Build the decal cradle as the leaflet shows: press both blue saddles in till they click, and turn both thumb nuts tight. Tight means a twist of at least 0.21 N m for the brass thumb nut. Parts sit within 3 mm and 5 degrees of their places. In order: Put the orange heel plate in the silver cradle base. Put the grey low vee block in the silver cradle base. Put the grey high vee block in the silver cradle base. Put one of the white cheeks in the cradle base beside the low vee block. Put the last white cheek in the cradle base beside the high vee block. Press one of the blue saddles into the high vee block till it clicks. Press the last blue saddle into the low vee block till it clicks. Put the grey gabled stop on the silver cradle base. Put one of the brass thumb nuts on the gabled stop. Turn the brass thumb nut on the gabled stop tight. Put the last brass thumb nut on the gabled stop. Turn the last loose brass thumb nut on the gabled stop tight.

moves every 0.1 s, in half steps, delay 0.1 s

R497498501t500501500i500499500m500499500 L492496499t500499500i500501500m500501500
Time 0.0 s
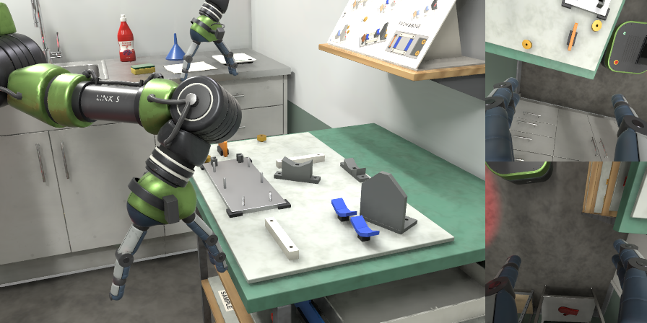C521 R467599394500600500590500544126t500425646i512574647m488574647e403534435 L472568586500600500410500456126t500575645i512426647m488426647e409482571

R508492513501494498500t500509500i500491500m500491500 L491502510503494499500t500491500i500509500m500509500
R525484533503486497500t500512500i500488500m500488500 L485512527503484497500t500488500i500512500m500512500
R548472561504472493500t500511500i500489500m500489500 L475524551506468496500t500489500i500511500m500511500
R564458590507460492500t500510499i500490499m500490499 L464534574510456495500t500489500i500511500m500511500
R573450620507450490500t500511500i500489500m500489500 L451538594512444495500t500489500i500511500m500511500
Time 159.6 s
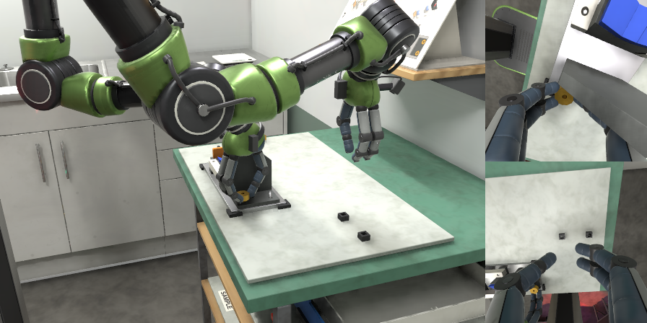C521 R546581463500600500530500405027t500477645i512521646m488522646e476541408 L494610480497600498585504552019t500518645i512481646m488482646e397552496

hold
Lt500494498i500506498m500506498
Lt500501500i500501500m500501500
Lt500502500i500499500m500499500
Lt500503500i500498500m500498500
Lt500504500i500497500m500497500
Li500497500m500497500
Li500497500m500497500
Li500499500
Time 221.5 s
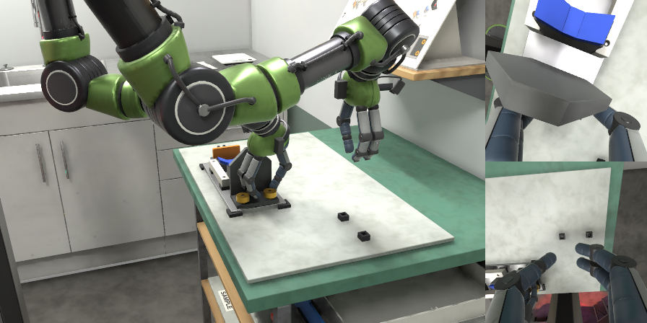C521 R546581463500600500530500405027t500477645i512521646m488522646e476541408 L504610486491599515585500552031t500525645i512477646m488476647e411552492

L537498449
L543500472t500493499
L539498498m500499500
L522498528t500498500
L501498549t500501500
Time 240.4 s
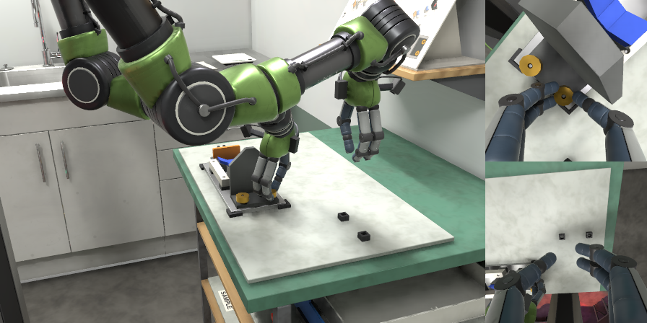C521 R546581463500600500530500405027t500477645i512521646m488522646e476541408 L508610484486598510557500582019t500517645i512482646m488480646e422550489

L497498497500534500500t500483493i500515495m500514496
L496498499500542500500t500481491i500516494m500515495
L496498499500546500500t500478490i500517493m500516494
L496498499500548500500i500518493
L496498499500548500500
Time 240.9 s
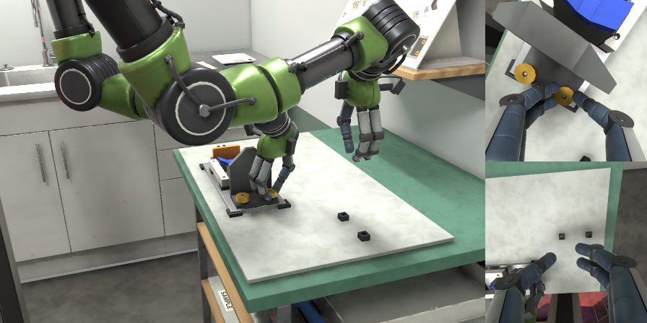C521 R546581463500600500530500405027t500477645i512521646m488522646e475541408 L508610484489598514578500562017t500517644i512482646m488483645e417551490

L496498499500548500500m500514495
L496498499500544500500
L496498501500536500500
L498498499500494500500
L497498501500482500500
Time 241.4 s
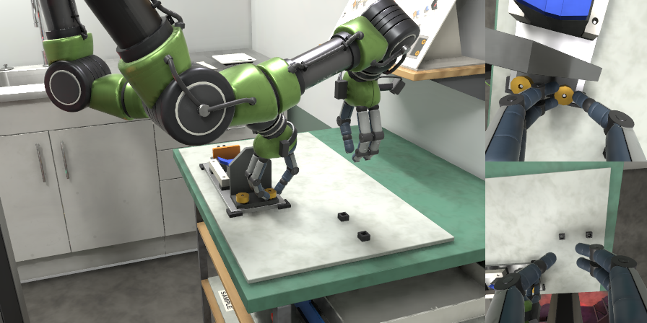C521 R546581463500600500530500405027t500477645i512521646m488522646e475541408 L508610483493598516592500540017t500517645i512482646m488483645e413552492

hold
hold
hold
L496498499500508500500
L496498501501516498500
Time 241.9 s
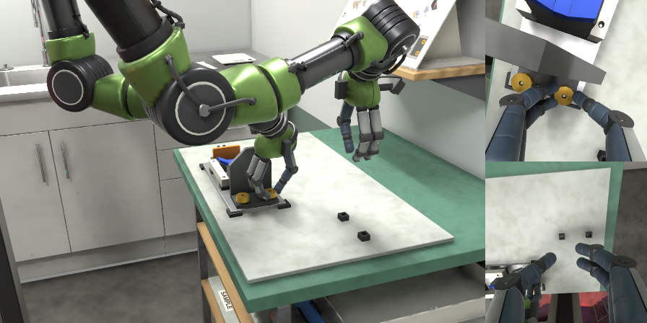C521 R546581463500600500530500405027t500477645i512521646m488522646e475541408 L508610484491598515588500548017t500517644i512482646m488483645e414552491

L496498501501520498500
L496498501503522499500
L496498501502522501500
L496498501500522500500
L495498503500516500500i500520492
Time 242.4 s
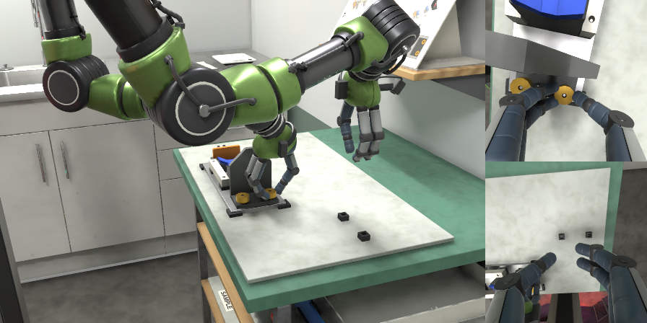C521 R546581463500600500530500405027t500477645i512521646m488522646e475541408 L508610483494598517594500534017t500517644i512482646m488484645e411552492

hold
hold
L496498505m500511496
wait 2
L496498505502508501500
L496498505502516501500
